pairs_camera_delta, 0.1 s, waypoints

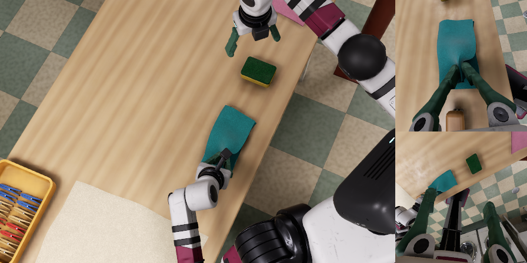R 130 -210 1129, 7 33 94, 94 -33 4, 100. L 69 77 1361, 27 -38 88, 95 28 -17, 5. Camera 2216, -7 -33 -94

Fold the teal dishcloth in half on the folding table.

R: position x=+0 y=+0 z=+0 | L: position x=-5 y=+9 z=-1 rotation rx=+0.5 ry=+1.8 rz=+5.0 grip=+1
